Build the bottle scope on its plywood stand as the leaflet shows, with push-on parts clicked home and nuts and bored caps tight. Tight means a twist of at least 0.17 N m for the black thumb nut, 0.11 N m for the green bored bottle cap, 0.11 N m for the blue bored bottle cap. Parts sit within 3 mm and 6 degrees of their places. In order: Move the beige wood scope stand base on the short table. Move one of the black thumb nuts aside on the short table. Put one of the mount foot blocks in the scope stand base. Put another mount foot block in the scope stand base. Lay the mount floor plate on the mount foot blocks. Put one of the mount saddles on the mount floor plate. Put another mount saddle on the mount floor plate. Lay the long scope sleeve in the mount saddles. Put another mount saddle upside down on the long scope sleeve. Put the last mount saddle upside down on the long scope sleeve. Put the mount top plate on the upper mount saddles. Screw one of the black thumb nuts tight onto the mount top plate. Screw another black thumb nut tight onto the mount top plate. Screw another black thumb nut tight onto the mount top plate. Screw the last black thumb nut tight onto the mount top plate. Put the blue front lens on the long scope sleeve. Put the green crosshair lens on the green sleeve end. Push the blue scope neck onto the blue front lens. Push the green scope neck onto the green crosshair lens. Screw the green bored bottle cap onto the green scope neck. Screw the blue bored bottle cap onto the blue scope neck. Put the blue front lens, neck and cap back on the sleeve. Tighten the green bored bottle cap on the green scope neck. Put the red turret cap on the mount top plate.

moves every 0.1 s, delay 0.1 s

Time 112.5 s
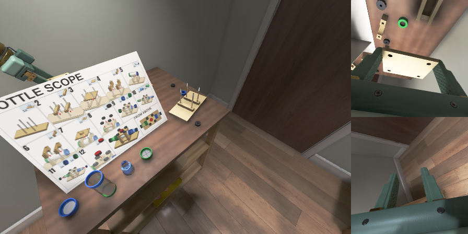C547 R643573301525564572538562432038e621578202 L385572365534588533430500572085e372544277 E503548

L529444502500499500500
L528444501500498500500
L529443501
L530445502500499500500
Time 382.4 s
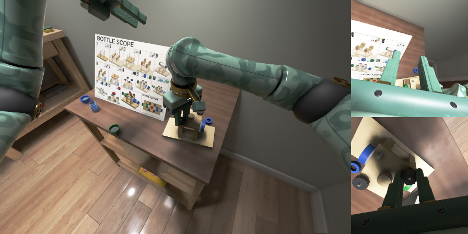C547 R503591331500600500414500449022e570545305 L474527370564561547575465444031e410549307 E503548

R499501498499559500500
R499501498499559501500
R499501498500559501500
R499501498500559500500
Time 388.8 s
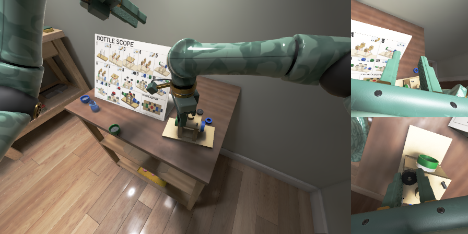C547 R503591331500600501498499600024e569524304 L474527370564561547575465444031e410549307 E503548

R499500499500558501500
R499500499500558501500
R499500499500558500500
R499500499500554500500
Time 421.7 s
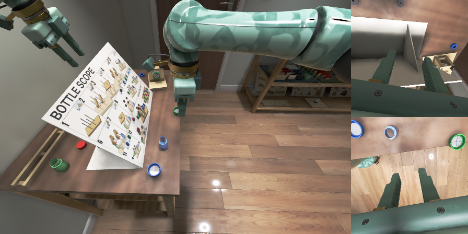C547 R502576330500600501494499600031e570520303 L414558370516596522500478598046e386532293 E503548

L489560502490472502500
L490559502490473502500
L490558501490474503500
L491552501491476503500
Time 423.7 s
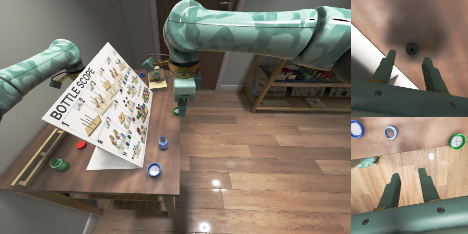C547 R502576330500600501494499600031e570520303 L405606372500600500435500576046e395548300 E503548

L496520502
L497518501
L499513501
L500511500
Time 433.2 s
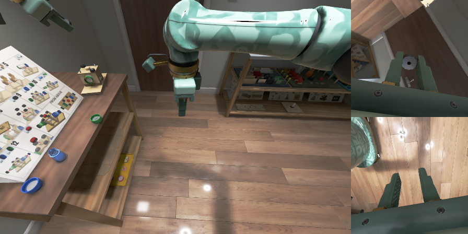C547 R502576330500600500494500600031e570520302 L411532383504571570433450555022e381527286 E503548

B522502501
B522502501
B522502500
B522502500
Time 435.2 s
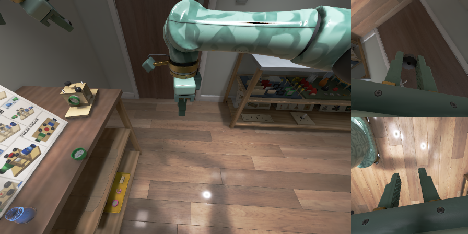C547 R502576330500600501494499600031e570520302 L411532383504571570433450555022e381527286 E503548

B512501500
B510501500
B509501500
B509501500
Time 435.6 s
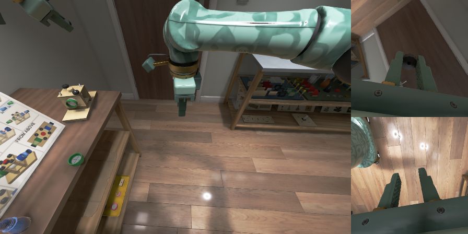C547 R502576330500600501494500600031e570520303 L411532383504571570433450555022e381527287 E503548

B508501500
B506500500
B505500500
B504500500
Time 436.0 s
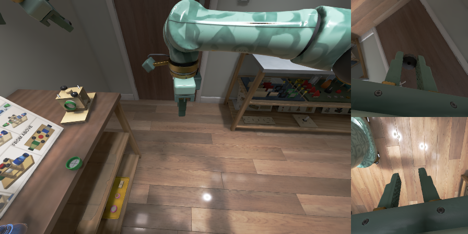C547 R502576330500600500494500600031e570520303 L411532383504571570433450555022e381527287 E503548

B503500500
B502500500
hold
hold
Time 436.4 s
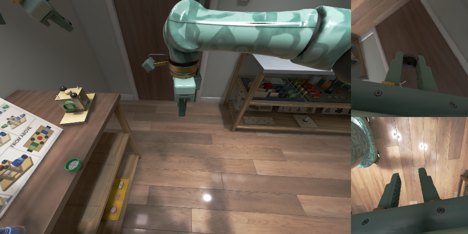C547 R502576330500600500494500600031e570520303 L411532383504571570433450555022e381527287 E503548

hold
B502500500
B505501500
B508502500
B511502500
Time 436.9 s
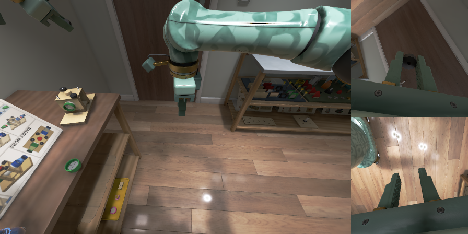C547 R502576330500600501494499600031e570520303 L411532383504571570433449555022e380527287 E503548

B513503500
B515504500
B517504500
B519504501
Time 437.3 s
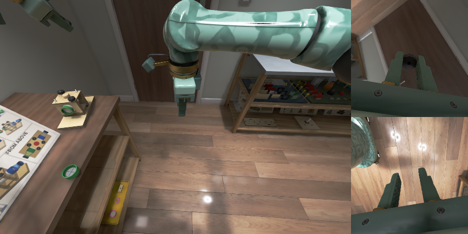C547 R502576330500600501494499600031e570520303 L411532383504571570433450555022e380527287 E503548

B519504501
B518503500
B517503500
B515503500
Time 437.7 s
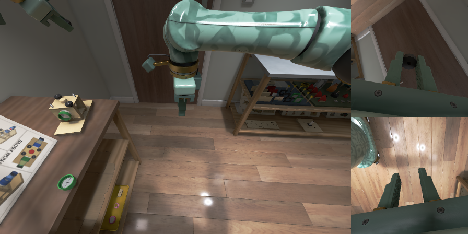C547 R502576330500600500494500600031e570520303 L411532383504571570433450555022e381527287 E503548

B512503500
B510502500
B507501500
hold
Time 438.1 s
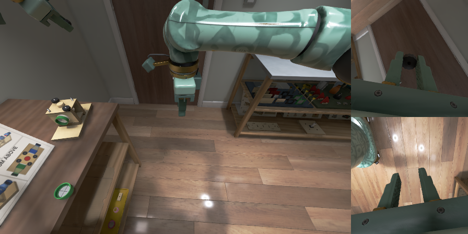C547 R502576330500600500494500600031e570520303 L411532383504571570433450555022e381527287 E503548

hold
hold
hold
hold
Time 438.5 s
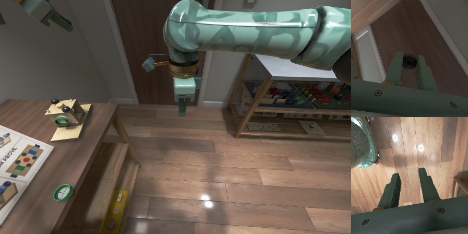C547 R502576330500600501494499600031e570520303 L411532383504571570433450555022e381527287 E503548

L496508495497498498500
L492518489492495496500
L485533483486490493500
L480546477480486491500
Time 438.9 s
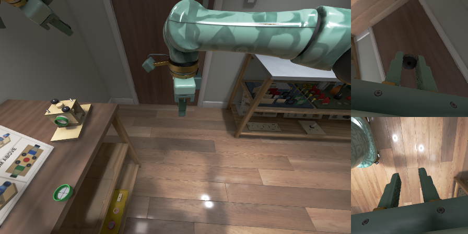C547 R502576330500600501494499600031e570520303 L409536381504574567430455555022e380528286 E503548

L478552473475483490500
L477551472473480490500
L477550472473479493500
L477551471474479495500
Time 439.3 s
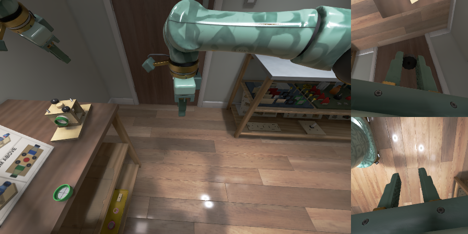C547 R502576330500600501494499600031e570520303 L400558370502592539412483545022e377531284 E503548

L479548474477481497500
L482542478481484499500
L490531486489491500500
L497521494
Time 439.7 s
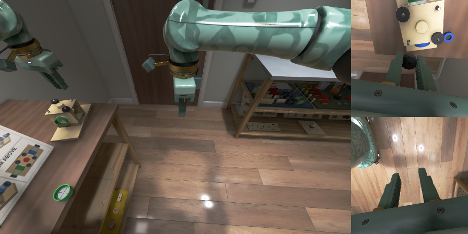C547 R502576330500600501494499600031e570520303 L390580359501600503402500519022e378536285 E503548

L499510498
L500502500
hold
hold
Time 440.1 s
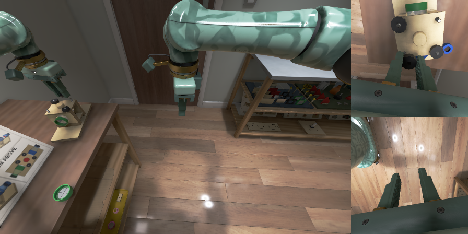C547 R502576330500600501494499600031e570520303 L389584358501600503402500518022e378537285 E503548

L503501500
L506504501499500500500
L506505502
L505505502499501500500
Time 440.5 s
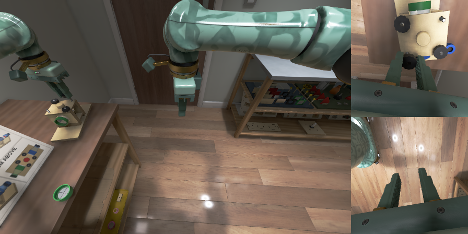C547 R502576330500600501494499600031e570520303 L391586359501600501402500518022e379537287 E503548

L503505500
L501505499
L500505499
L500505500
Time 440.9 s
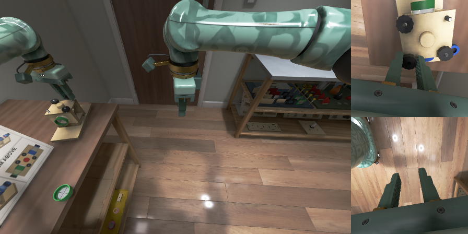C547 R502576330500600501494499600031e570520303 L392589359501600501402501519022e379538287 E503548

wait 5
L500499499
hold
hold
L500503499
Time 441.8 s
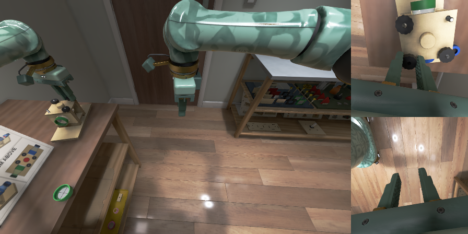C547 R502576330500600501494499600031e570520303 L392589359501600501402500519022e379539287 E503548

L500505499500504500500
L499504499500524500500e499501498
L499501499500545500500
L499500499500555500500
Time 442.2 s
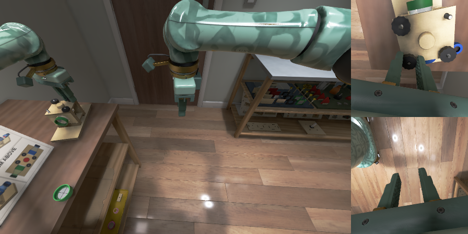C547 R502576330500600501494499600031e570520303 L392591359501600501410501543022e379540287 E503548

L499500500500557500500
L499500500500558500500
L499500500500557500500
L499500500500557500500
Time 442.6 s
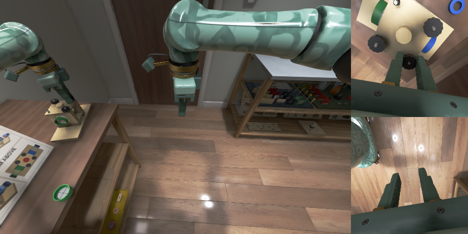C547 R502576330500600501494499600031e570520303 L391591359502600499475501597022e380543288 E503548

L499500499500557500500
L499500499500557501500
L499500500500557501500
L499500500500557501500e503503503
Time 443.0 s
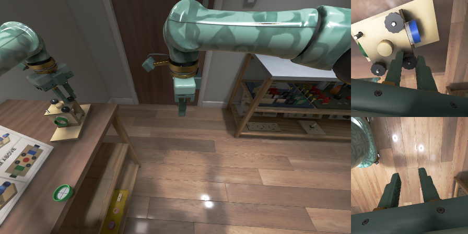C547 R502576330500600501494499600031e570520303 L391591359501600498548501588022e381545289 E503548

L499500500500557501500
L499500500500557501500
L500500500500558501500
L500500500500557501500
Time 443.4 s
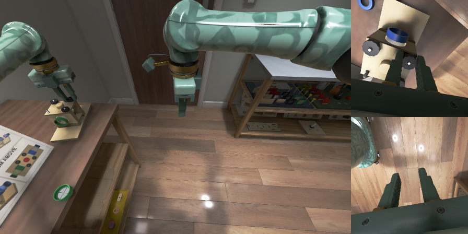C547 R502576330500600501494500600031e570520303 L392591360500600497598501519022e383548290 E503548

L500500500500553501500
L499500499500533501500
L499500499500511501500
hold
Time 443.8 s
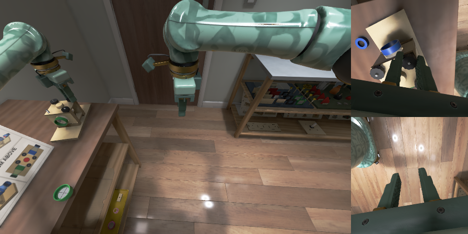C547 R502576330500600501494499600031e570520303 L392591360498600498587500450022e384551291 E503548

hold
L499500500500500500514
L499500500500500500509
hold
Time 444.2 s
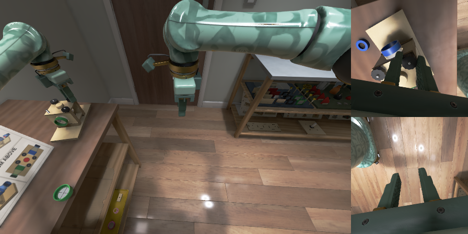C547 R502576330500600501494499600031e570520303 L392591360499600498586500448036e384551291 E503548

hold
L501497499500487501500
L500495498500464501500
L500494498500448500500
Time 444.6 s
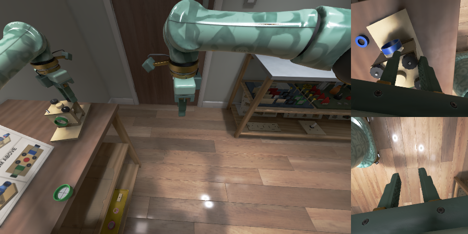C547 R502576330500600501494499600031e570520303 L392590360498600497596501472031e384549291 E503548

L500494498501443499500
L500496499501442500500
L500498499500443500500
L501499500500443500500
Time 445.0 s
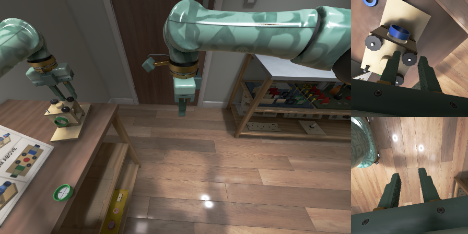C547 R502576330500600501494499600031e570520303 L392589360500600497583501555031e382546290 E503548

L501499500500443500500
L500499499500443500500
L500500499500443500500
L500499500500443500500
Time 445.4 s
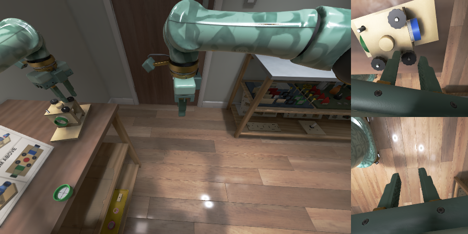C547 R502576330500600501494499600031e570520303 L392589360501600498522502598031e382544289 E503548

L500499500500443500500e497490496
L500499499501442500500
L500499499501443500500
L500499500500443499500
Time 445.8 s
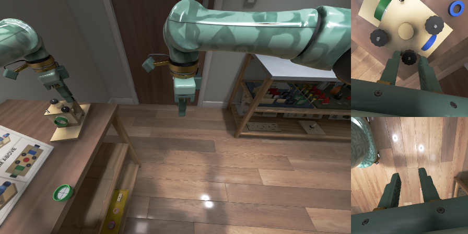C547 R502576330500600501494500600031e570520303 L392589360501600500439501579031e380540288 E503548

L500499500500443499500
L500499500500443500500
L500499499500443500500
L501499499500443500500
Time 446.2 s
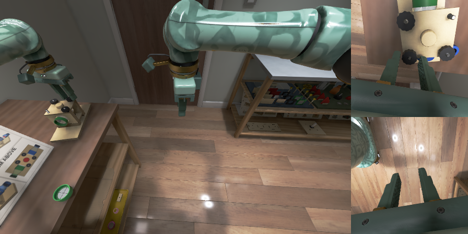C547 R502576330500600501494499600031e570520303 L392589360500600501400500494031e380537288 E503548

L500500499500443500500e500491498
L500500500501443500500
L500500500501443500500
L500503499500443499500
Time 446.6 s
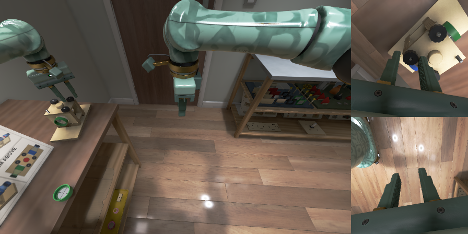C547 R502576330500600501494499600031e570520303 L392589360498600501432500427031e380534288 E503548

L500505499500443499500
L499504499500456500469
L500502499500479500500
hold
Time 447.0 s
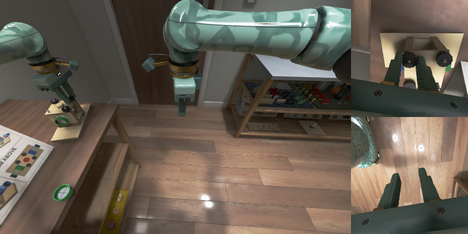C547 R502576330500600501494499600031e570520303 L391591360498600500498500400024e381532288 E503548

hold
L500500499500514500500
L500500499500537500500
L501500499500552500500e498504498
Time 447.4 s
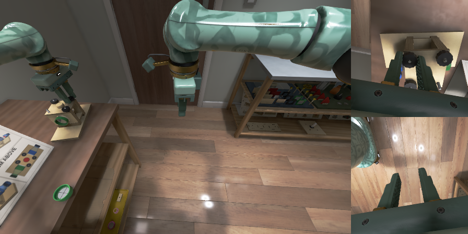C547 R502576330500600500494500600031e570520303 L391591360498600500473500404024e380533288 E503548

L501500499500557500500
L500500499500558500500
L500500499500558500500
L500500499500557500500
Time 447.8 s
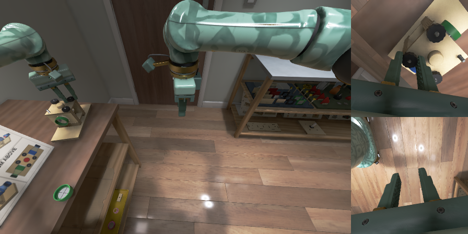C547 R502577330500600500494500600031e570520303 L392591360499600501414500449024e380535287 E503548

L500500499500557500500
L500500499500557500500
L500500499500557500500
L499500499500557500500e501504501
